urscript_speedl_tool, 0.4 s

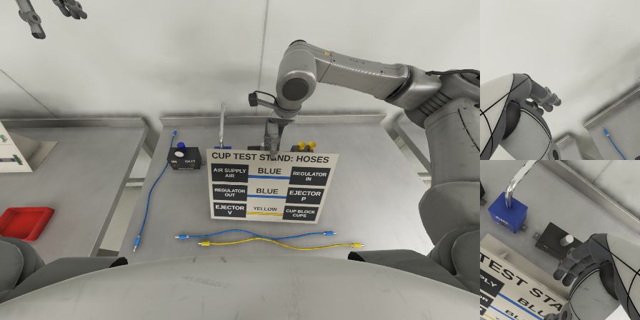R 98 408 312, -3 86 -52, 5 52 86, 48, tips 13 19 134, 24 83 136, 6 83 136, -11 84 131. L -376 110 431, 0 100 0, 2 0 -100, 104, tips 9 10 133, 25 -112 135, 7 -113 135, -11 -113 131. Base. Camera 1507, 0 82 57, 100 0 0

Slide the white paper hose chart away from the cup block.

speedl(in_tool([-0.001, 0.000, 0.023, 0.00, 0.00, 0.00]), a=5) # right
rq_move(137) # right
set_thumb([0.000, 0.000, 0.000]) # right
set_index([0.000, 0.000, 0.000]) # right
set_middle([0.000, 0.000, 0.000]) # right
set_ring([0.000, 0.000, 0.000]) # right
speedl(in_tool([0.000, 0.000, 0.000, 0.00, 0.00, 0.00]), a=5) # left
rq_move(0) # left
set_thumb([0.000, 0.000, 0.000]) # left
set_index([0.000, 0.000, 0.000]) # left
set_middle([0.000, 0.000, 0.000]) # left
set_ring([0.000, 0.000, 0.000]) # left
set_base([0.000, 0.000, 0.000])
